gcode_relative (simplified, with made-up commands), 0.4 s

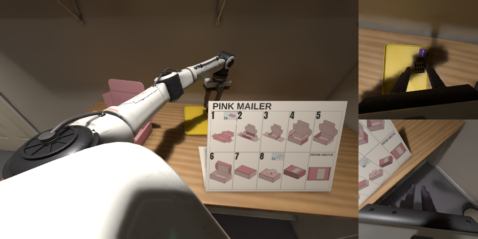R 437 -159 959, 37 8 -92, 0 -100 -9, 20. L 633 468 895, 8 19 -98, 92 -40 0, 53. Base. Head 54 38. Camera 120 70 1262, 46 64 -61, 81 -58 0

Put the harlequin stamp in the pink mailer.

T2 G91 G1 X1.4 Y0.1 Z-21.9 A0.0 B0.0 C-2.0 S52.7
